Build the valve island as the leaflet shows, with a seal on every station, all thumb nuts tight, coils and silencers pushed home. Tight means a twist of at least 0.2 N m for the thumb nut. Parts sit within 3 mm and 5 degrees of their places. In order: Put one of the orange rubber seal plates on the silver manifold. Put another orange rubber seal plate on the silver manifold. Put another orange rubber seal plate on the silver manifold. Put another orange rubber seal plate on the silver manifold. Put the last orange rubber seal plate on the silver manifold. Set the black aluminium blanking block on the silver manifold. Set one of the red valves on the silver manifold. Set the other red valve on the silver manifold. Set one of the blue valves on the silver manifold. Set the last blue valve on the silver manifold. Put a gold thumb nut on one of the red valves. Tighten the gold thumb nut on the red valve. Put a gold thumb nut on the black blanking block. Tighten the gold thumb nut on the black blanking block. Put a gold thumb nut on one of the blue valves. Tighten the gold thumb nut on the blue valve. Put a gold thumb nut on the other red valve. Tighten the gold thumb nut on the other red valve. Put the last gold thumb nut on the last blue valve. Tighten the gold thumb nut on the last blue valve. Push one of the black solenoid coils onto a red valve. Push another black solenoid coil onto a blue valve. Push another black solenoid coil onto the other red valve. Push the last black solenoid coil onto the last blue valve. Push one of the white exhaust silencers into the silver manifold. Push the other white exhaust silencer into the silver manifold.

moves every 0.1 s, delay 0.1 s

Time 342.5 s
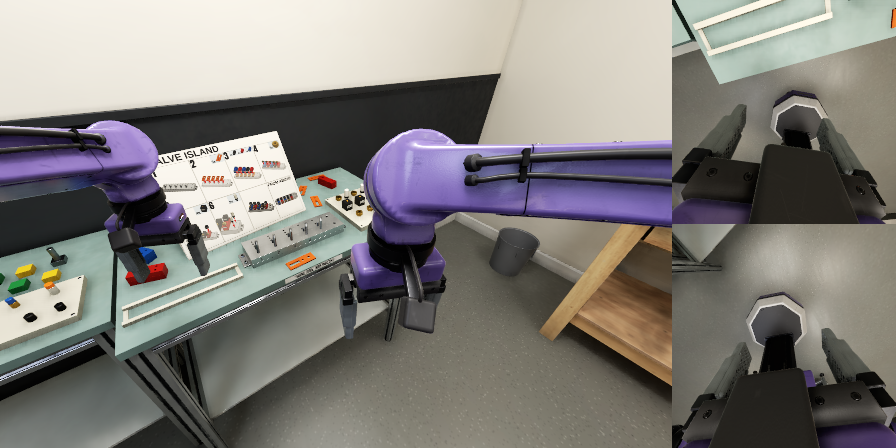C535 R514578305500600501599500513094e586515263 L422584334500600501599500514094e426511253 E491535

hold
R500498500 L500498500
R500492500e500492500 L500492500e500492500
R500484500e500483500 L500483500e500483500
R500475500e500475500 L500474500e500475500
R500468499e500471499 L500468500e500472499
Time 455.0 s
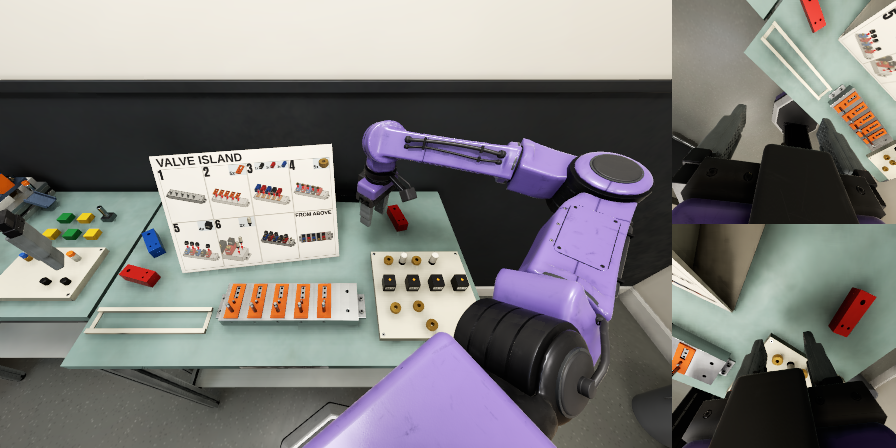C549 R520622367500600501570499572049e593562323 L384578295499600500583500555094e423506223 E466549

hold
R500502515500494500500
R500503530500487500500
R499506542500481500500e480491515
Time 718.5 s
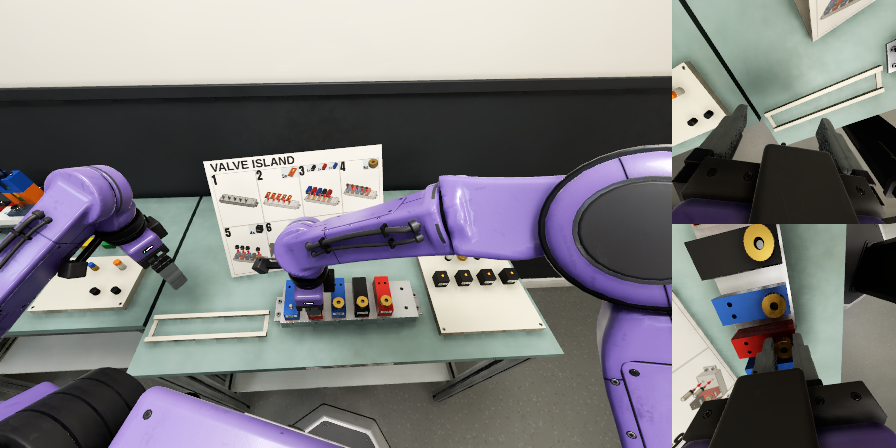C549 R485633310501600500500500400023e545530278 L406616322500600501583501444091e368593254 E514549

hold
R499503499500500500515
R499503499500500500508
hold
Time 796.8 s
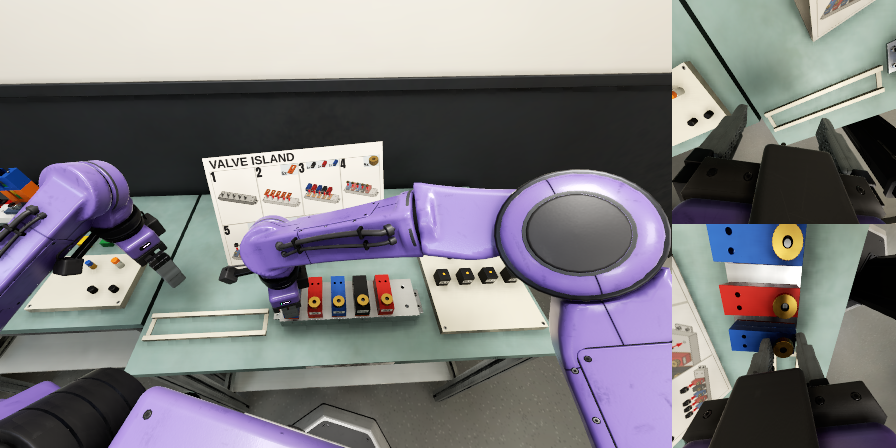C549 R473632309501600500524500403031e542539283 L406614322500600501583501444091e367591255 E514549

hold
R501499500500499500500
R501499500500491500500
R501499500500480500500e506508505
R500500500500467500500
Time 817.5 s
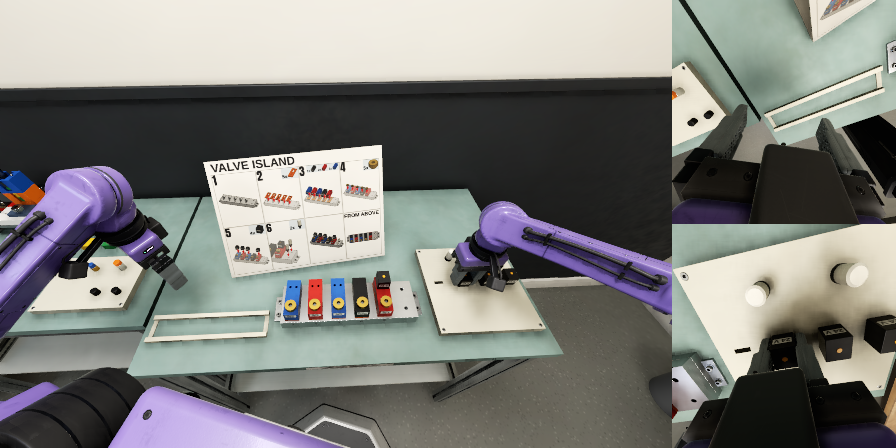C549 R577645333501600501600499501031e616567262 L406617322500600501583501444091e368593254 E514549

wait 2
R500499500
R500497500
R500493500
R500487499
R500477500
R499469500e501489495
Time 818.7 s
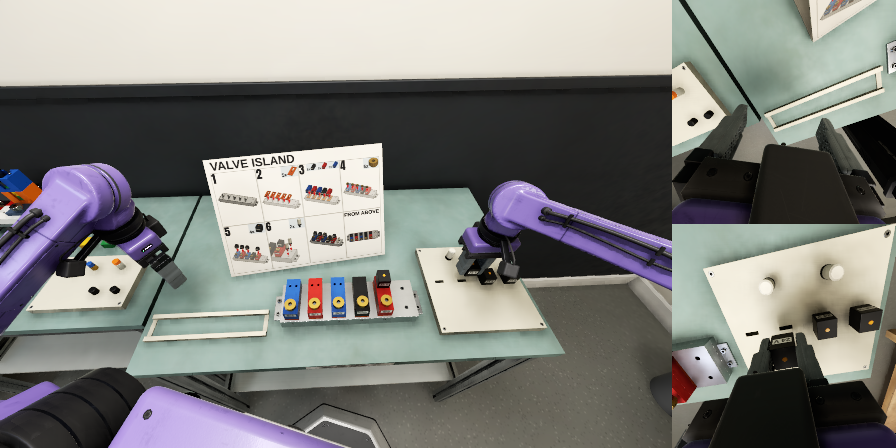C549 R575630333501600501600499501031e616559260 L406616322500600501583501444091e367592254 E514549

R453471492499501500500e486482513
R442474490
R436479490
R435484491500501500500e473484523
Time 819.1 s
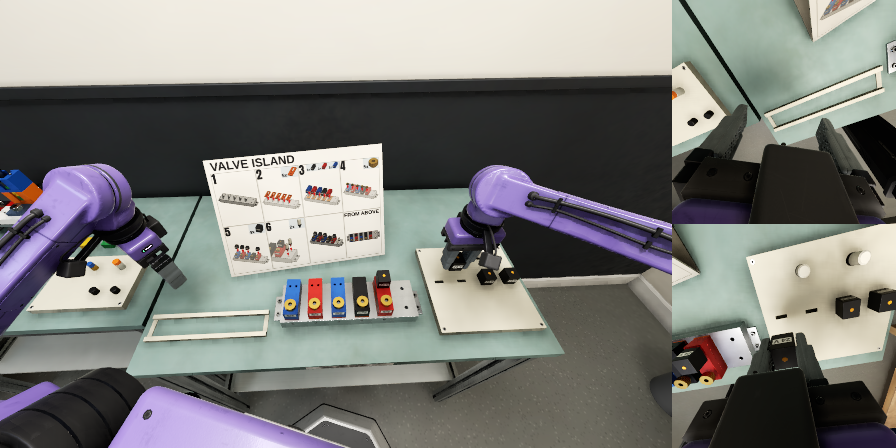C549 R561622331501600501600499500031e612555264 L406616322500600501583501444091e368592254 E514549

R436489492
R438494493
R438497493e467491525
R438499492500500501500
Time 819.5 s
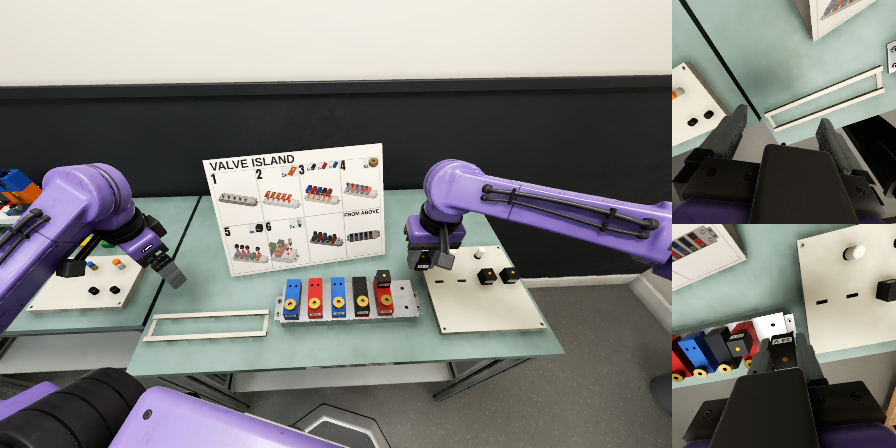C549 R538618328502600501600498500031e600548274 L406616322500600501583501444091e368592254 E514549

R437498493
R438497494e458494522
R441497495
R445499495
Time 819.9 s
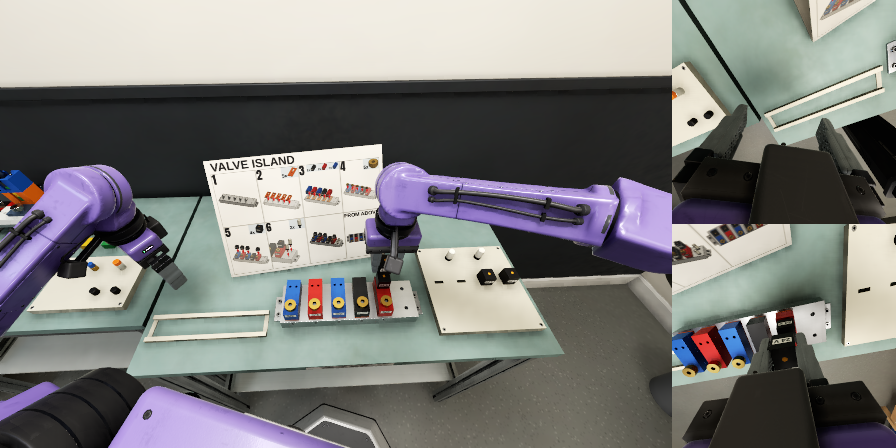C549 R518618326501600500600499500031e587546281 L406616322500600501583501444091e368592254 E514549

R451502495e463500515
R457506495
R464513496
R471519497
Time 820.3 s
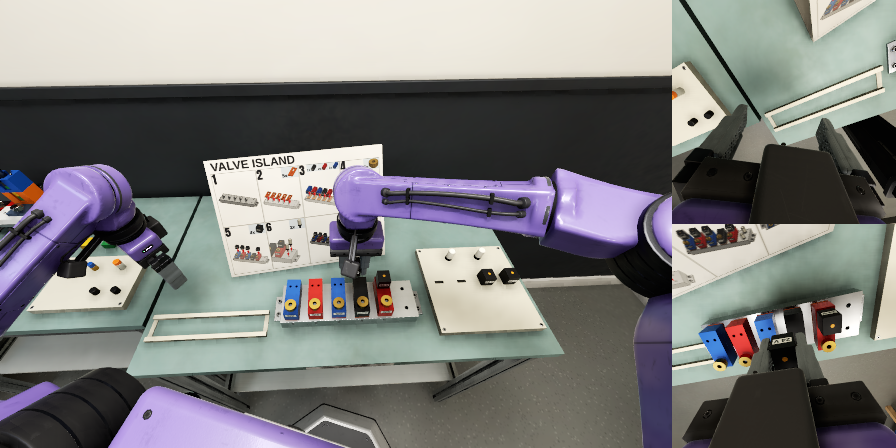C549 R503620325501600500600499500031e575547286 L406616322500600501583501444091e368592254 E514549

R481521498e484513508
R489520499
R495517500
R498513500
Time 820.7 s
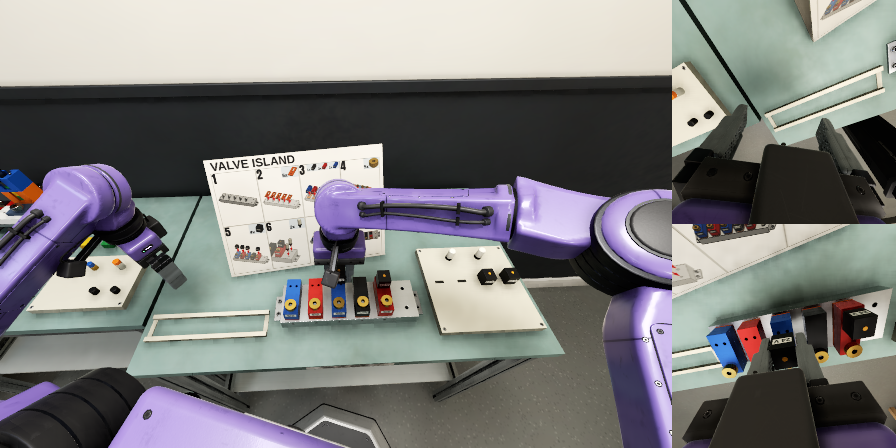C549 R498626324501600500600499500031e571550288 L406616322500600501583501444091e368592254 E514549

R500509500
R500506499
hold
hold
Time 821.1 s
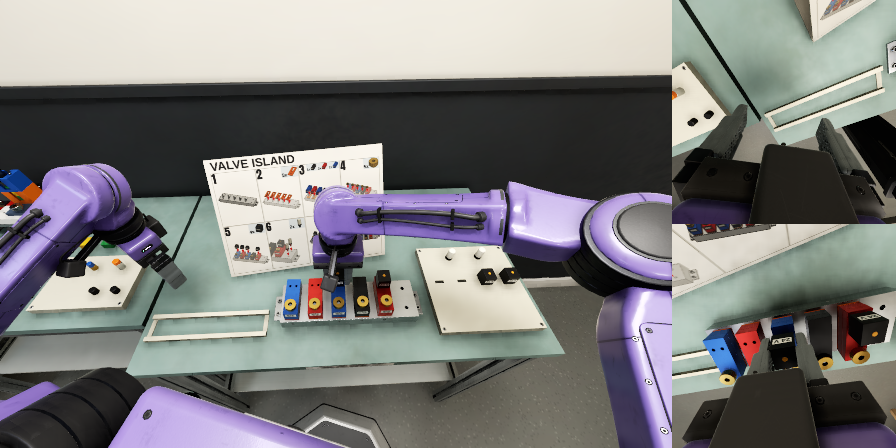C549 R498628324501600501600499500031e570551288 L406616322500600501583501444091e368592254 E514549

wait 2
R501501501
R502501501
R502503501
R501503500
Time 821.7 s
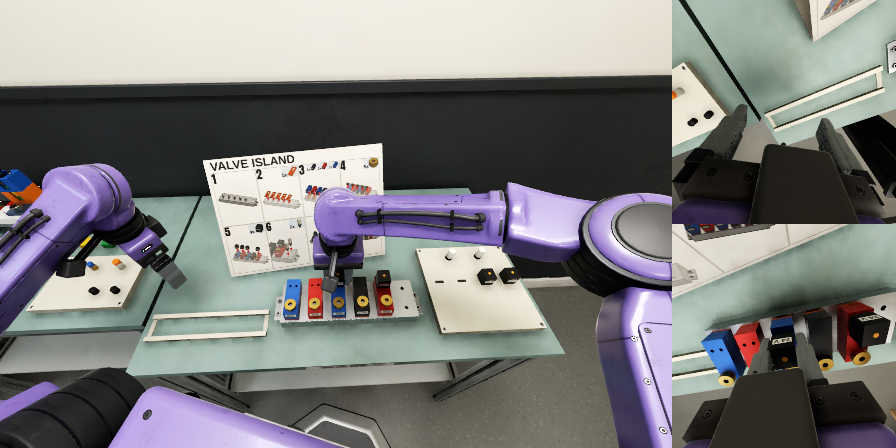C549 R498629324501600501600499500031e571551289 L406616322500600501583501444091e368592254 E514549

R501504500
R501504500
R501504500
R501504500
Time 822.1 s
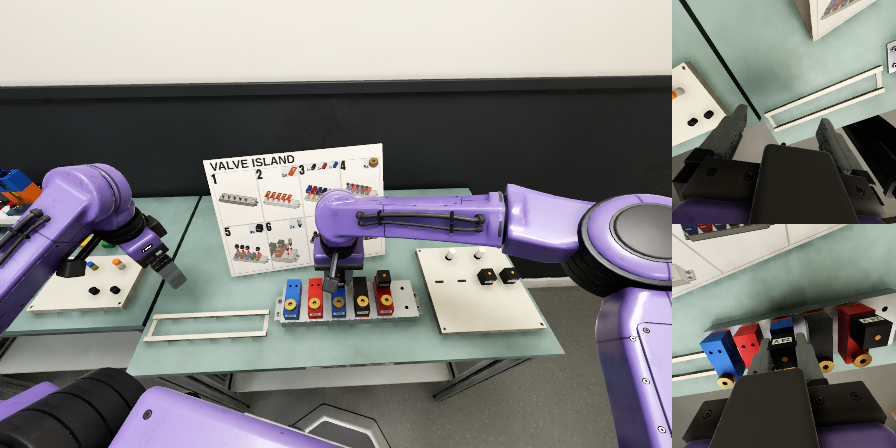C549 R499630325500600501600500500031e571551289 L406616322500600501583501444091e368592255 E514549

hold
hold
hold
R501504500
R501506500
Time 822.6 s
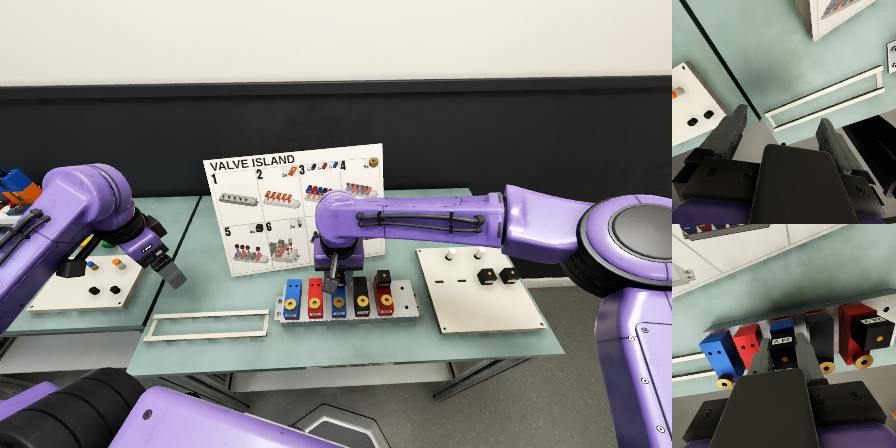C549 R498631325500600501600500500031e571552289 L406616322500600501583501444091e368592255 E514549

R501508500
R501508501
R501510501
R501511501
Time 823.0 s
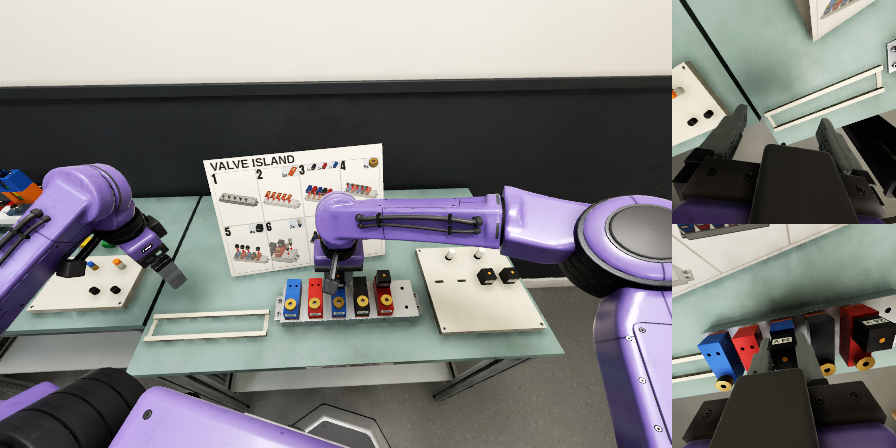C549 R498631325500600501600500500031e570552289 L406616323500600501583501444091e368592255 E514549

R501511501e500508502
R501510501
hold
R501510500
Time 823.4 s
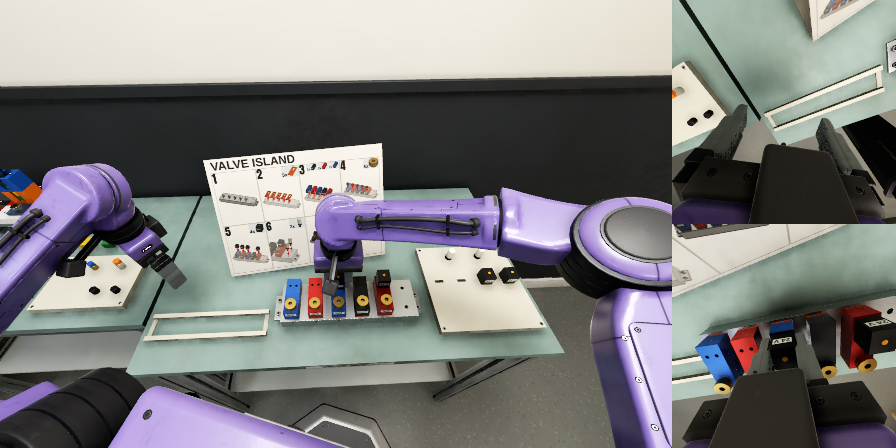C549 R498632325501600501600499500031e570553290 L406616323500600501583501444091e368592255 E514549

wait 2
R501507501
R501505501
R501502501
R501501501
R501499501
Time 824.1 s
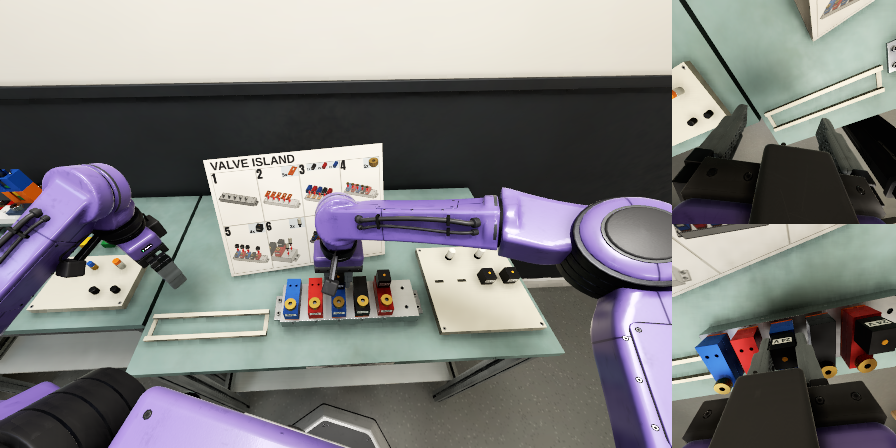C549 R498632325501600501600499500031e570553289 L406615322500600501583501444091e368592255 E514549

R501498501
hold
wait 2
R500498500500500500514
R500498500500500500508
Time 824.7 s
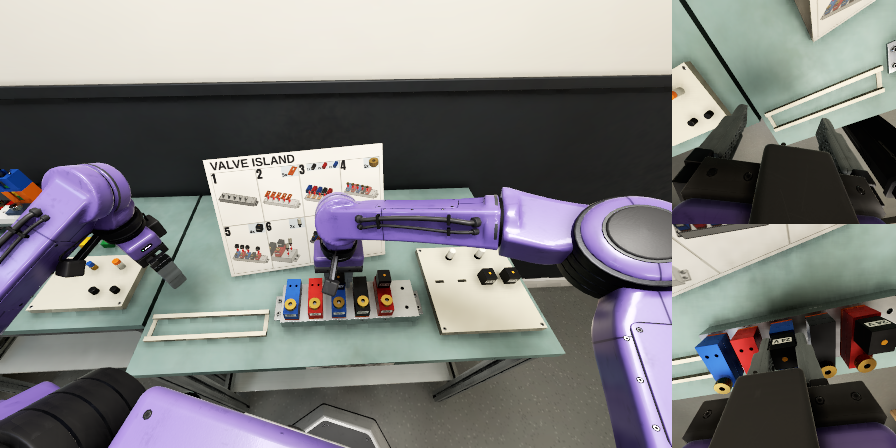C549 R499632325501600500600499500031e570552289 L406615322500600501583501444091e368592254 E514549

hold
R500500500
hold
hold
R500494499
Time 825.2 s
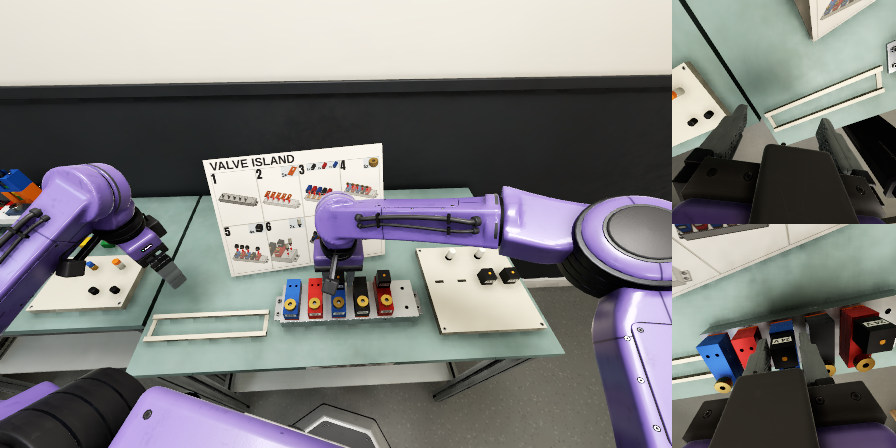C549 R498632325501600500600499500039e570552289 L406616322500600501583501444091e368592254 E514549

R500488499
R500480500e502491497
R500476501
R500477501
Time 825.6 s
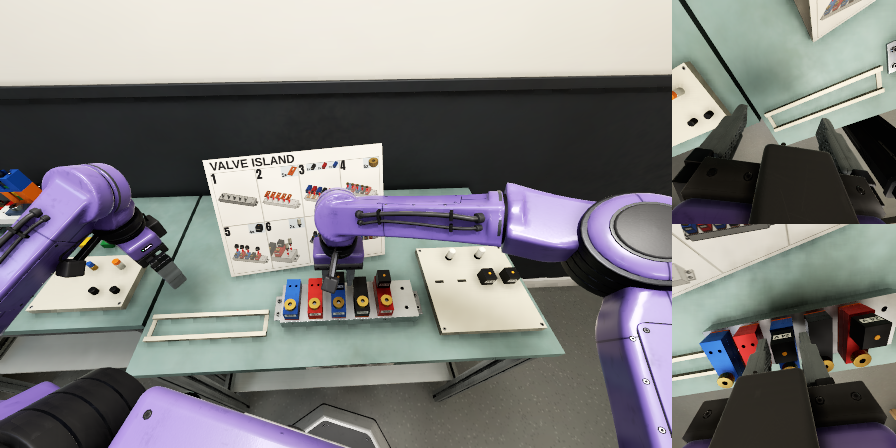C549 R498628325501600500600499500039e571550288 L406616322500600501583501444091e368592254 E514549

R503483501500500500504
R513488501
R526492502e524498494
R543495504500499500500
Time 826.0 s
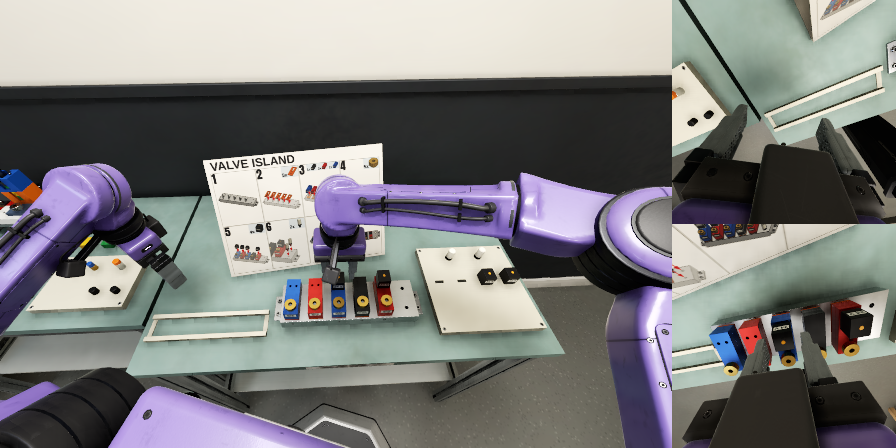C549 R500622325501600501600499500043e574547287 L406616322500600501583501444091e368592254 E514549

R556497505
R565499505e551503481
R569500504500499500500
R570500504e550508474
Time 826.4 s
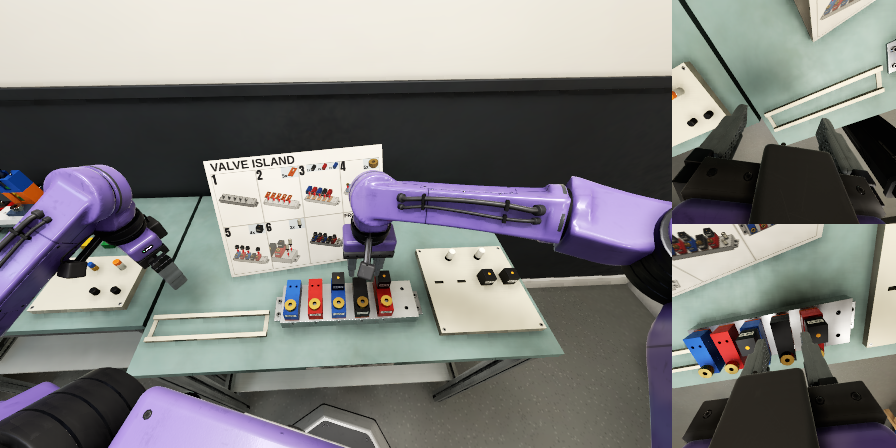C549 R518622326500600501600500501043e589549281 L406616322500600501583501444091e368592254 E514549

R569500504
R566500504e541509472
R564501504
R563503505
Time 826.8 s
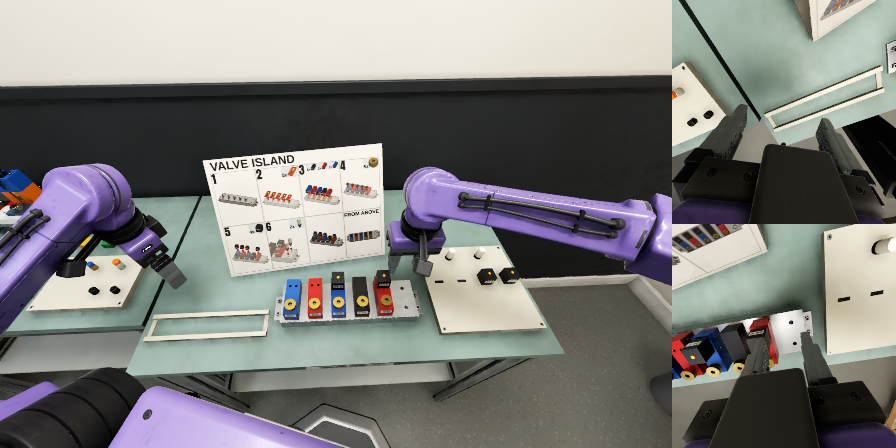C549 R539621328500600501600500502043e603550272 L406616322500600501583501444091e368592254 E514549

R564505506e530512474
R565506507
R566508507
R564509506e522514476
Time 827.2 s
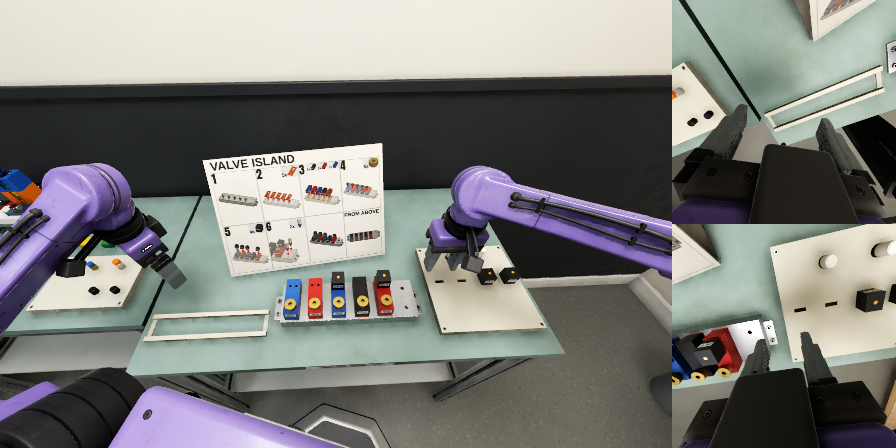C549 R560622330500600501600500502043e613554263 L406616322500600501583501444091e368592254 E514549

R560509506
R553510506
R547510506
R540512505
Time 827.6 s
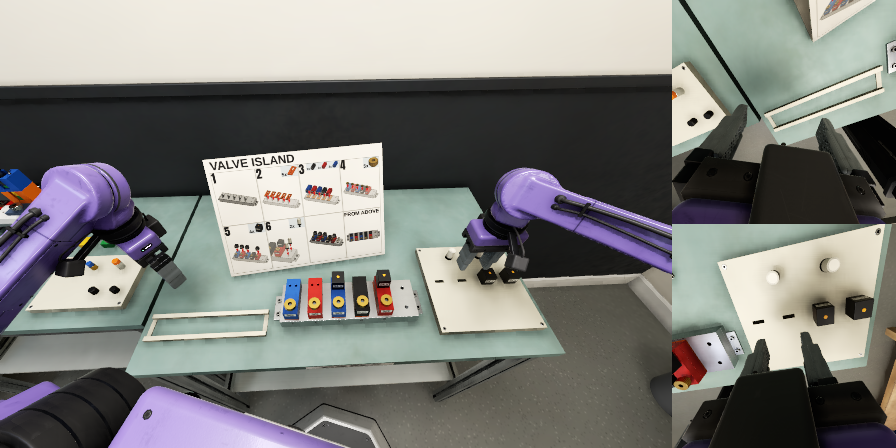C549 R579625332500600501600500502043e618558257 L406615322500600501583501444091e367592255 E514549

R533515505e507512494
R526521504
R520527503
R513529502
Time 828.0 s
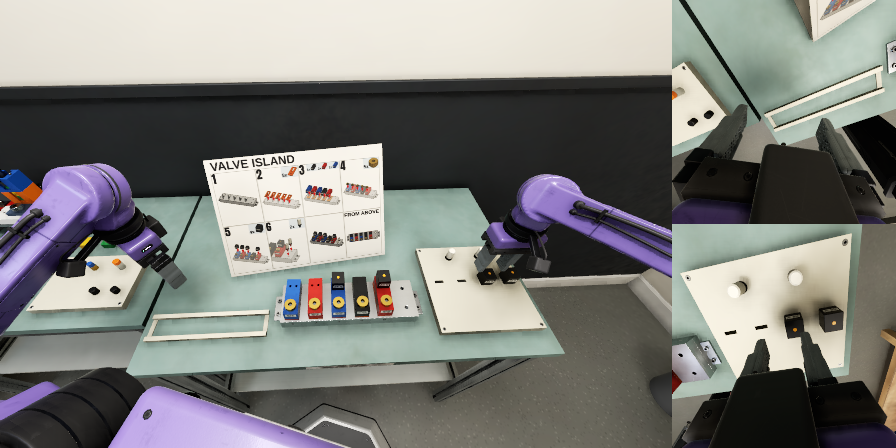C549 R589631333500600501600500502043e620562255 L406616322500600501583501444091e368592254 E514549

R507526500
R503523499
R501520499
R500517499
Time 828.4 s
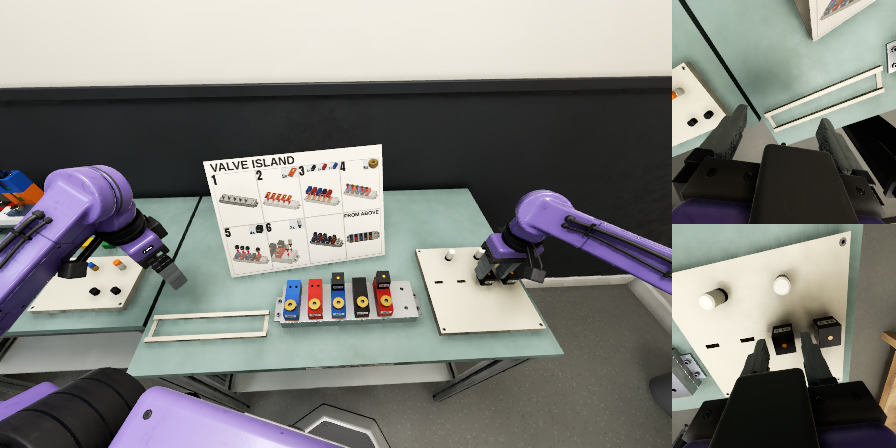C549 R592640333500600500600500502043e620565256 L406616322500600501583501444091e368592254 E514549

R500513500
R499510500
hold
hold
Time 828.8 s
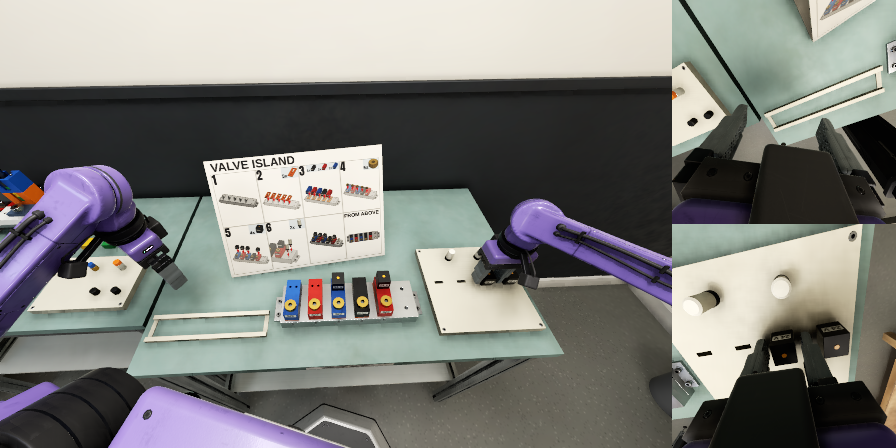C549 R592644333500600501600500502043e620567257 L406616322500600501583501444091e368592254 E514549

R500501500
hold
hold
R500500500500500500460
R500500500500500500460
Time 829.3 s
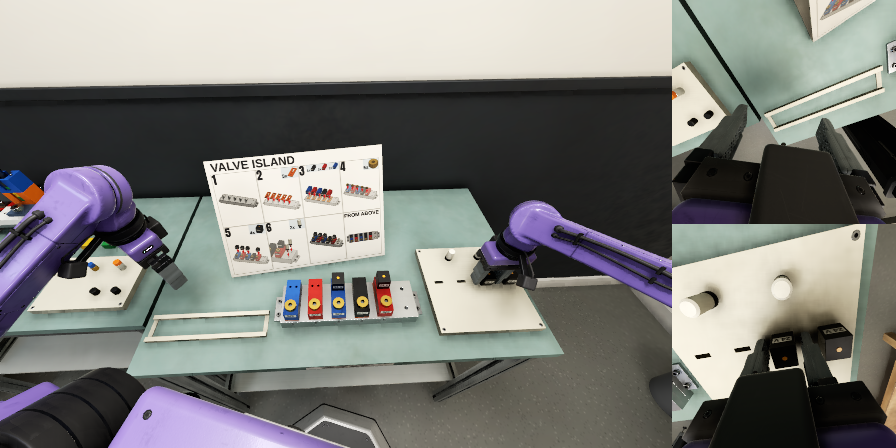C549 R592645333501600501600499502031e620567257 L406616322500600501583501444091e368592254 E514549

R500500500500500500469
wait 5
R500500500
R500498500e501503499
R500493500
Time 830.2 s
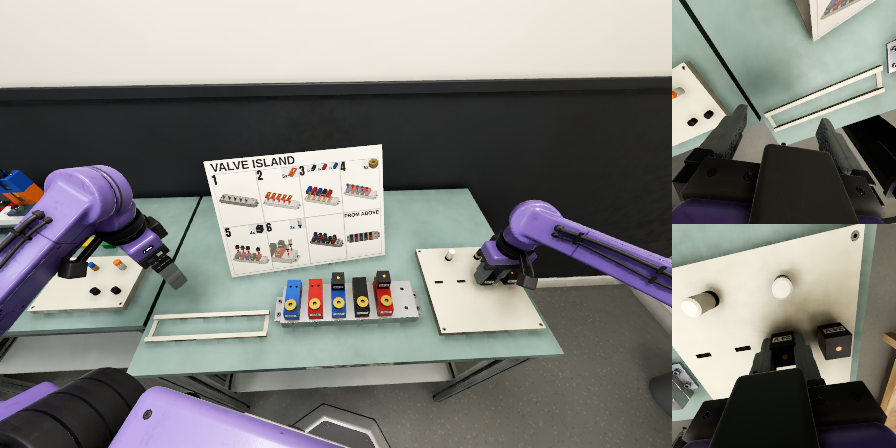C549 R592644333501600501600499502027e620567257 L406616322500600501583501444091e368592254 E514549

R500487500
R500478500
R500470500
R498467499
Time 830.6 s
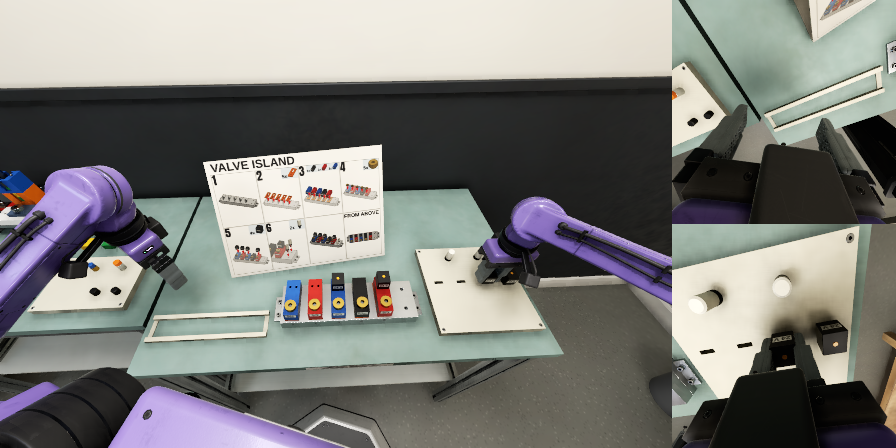C549 R592640333501600501600499502027e620565256 L406617322500600501583501444091e368593254 E514549

R495468498
R485471497
R474474497e495490504
R460477496
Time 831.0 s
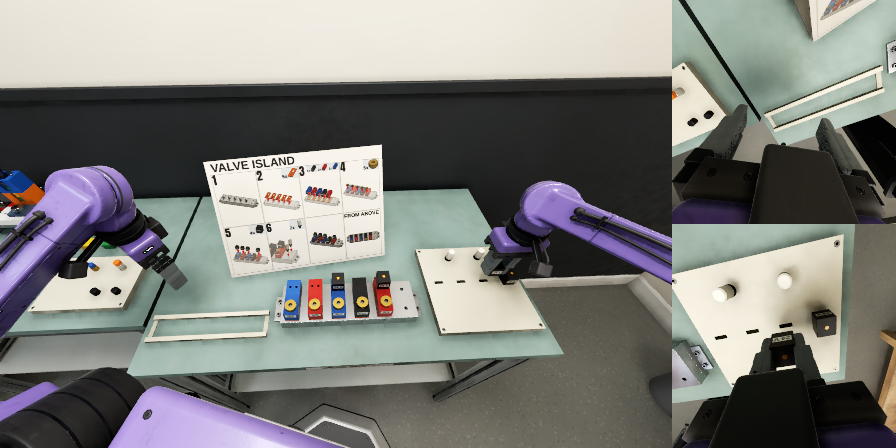C549 R589630333501600501600499501027e619561255 L406617322500600501583501444091e368593254 E514549

R450480495
R440481495e484484519
R434482494500501500500
R431484493e476484526
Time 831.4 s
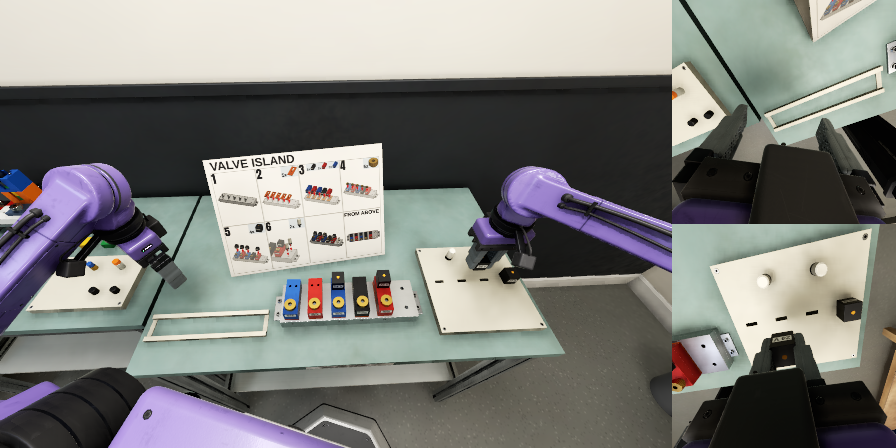C549 R573623332501600501600499501027e615555261 L406616322500600501583501444091e368592254 E514549

R431487492
R433492493
R436495494e470489527
R438497495
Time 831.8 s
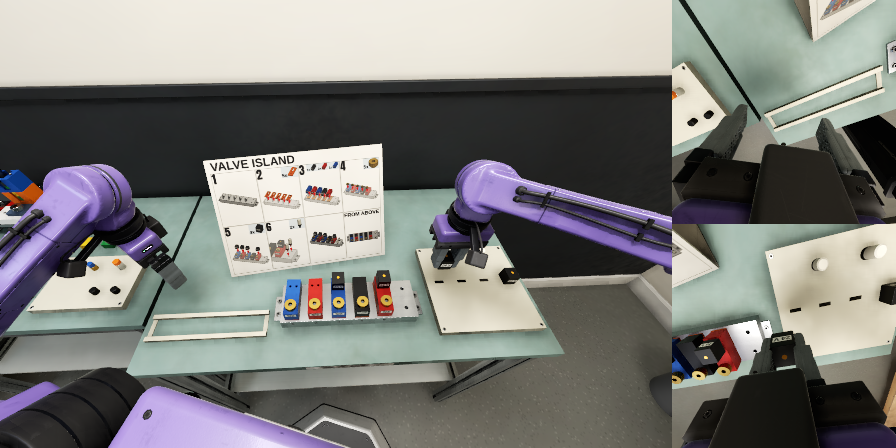C549 R551619330501600501600499501027e606550269 L406616322500600501583501444091e368592254 E514549

R438499495
R437499495e462493526
R437499494
R437498494e458496523
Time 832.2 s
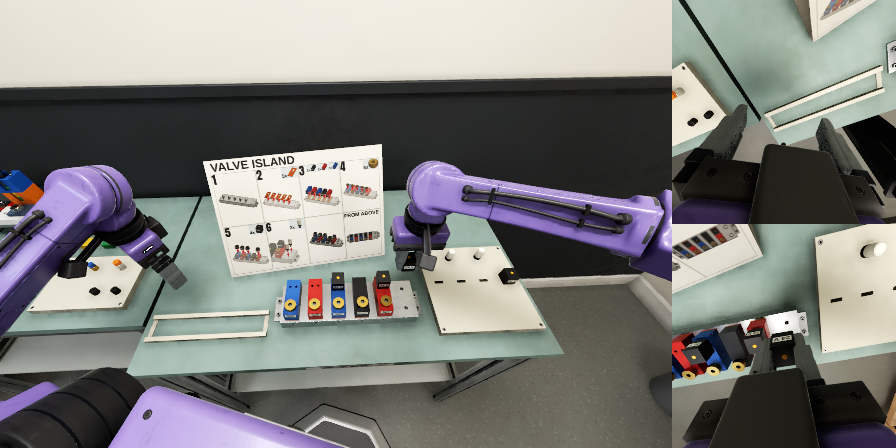C549 R531619328501600501600499501027e594548278 L406616322500600501583501444091e368592254 E514549

R437497494
R440497494
R442497495e456498515
R446497495
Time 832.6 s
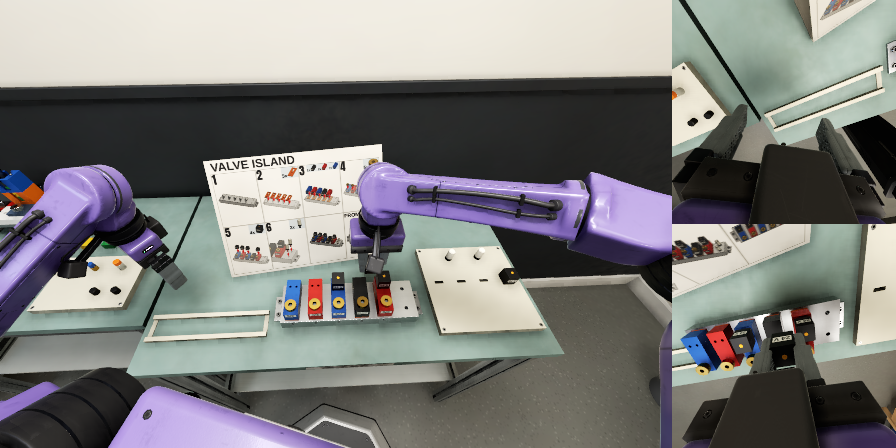C549 R511618326501600501600499501027e579546284 L406616322500600501583501444091e368592254 E514549

R450498495
R455502495
R459507496e465506508
R465514497
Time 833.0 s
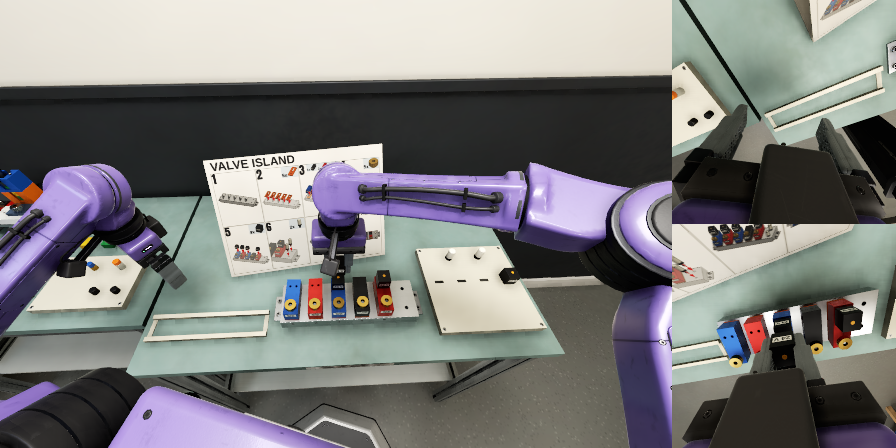C549 R497617325501600501600499501027e569545287 L406616322500600501583501444091e368592254 E514549

R471519498
R482520499
R491519499
R497516499
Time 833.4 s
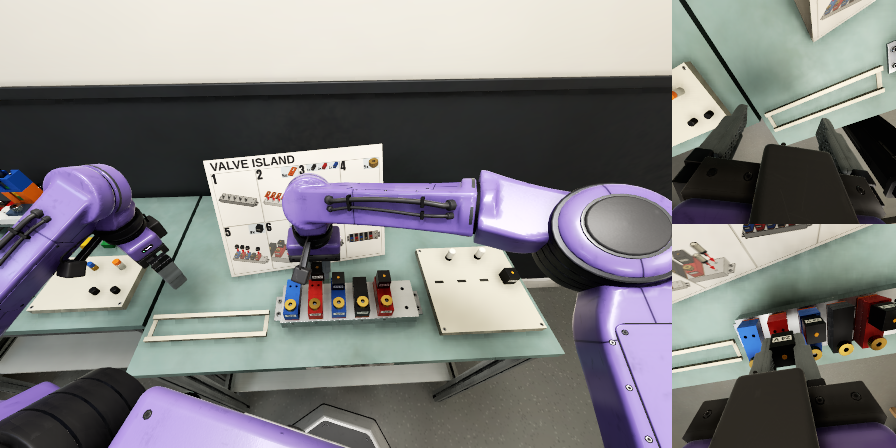C549 R487623324501600501600499501027e560548289 L406616322500600501583501444091e368592254 E514549

R500512499e500509503
R500509499
R500507499
hold
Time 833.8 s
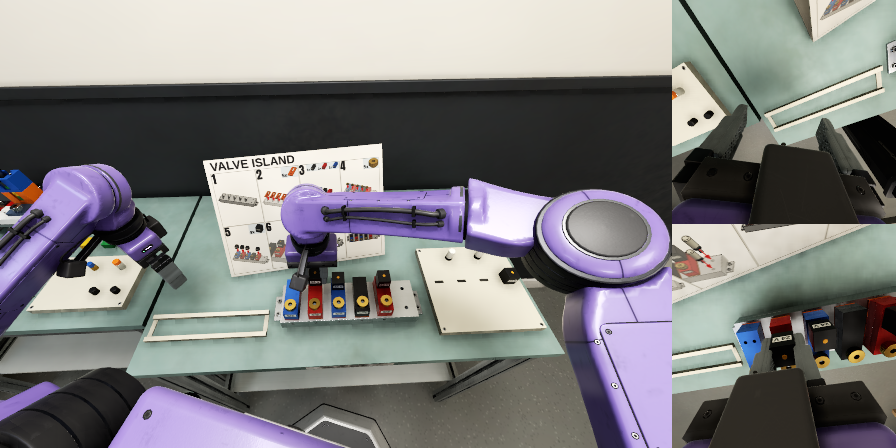C549 R486628324501600501600499501027e559551290 L406616322500600501583501444091e368592254 E514549

hold
hold
R500500500
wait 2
R499501499
R499502498
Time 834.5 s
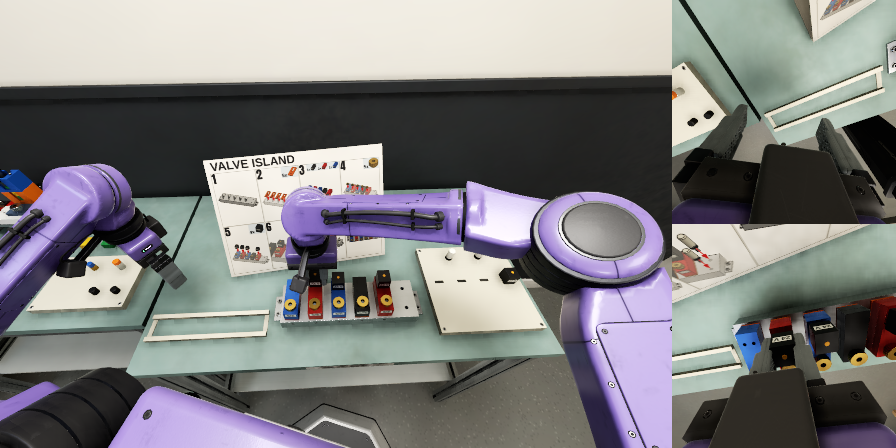C549 R486628324501600501600499501027e559552290 L406616322500600501583501444091e368592254 E514549

R499503498
R499504498
R499504499
R499504499
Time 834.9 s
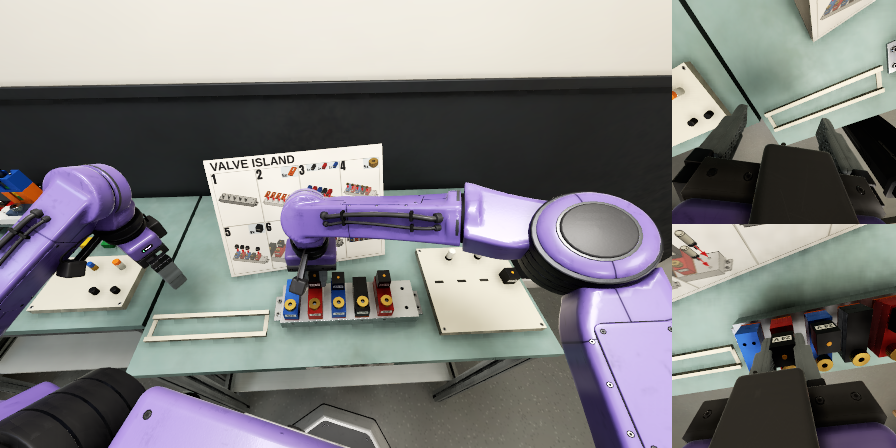C549 R485629324501600501600499501027e559552290 L406616322500600501583501444091e368592254 E514549

R500504500
R500504500
hold
hold
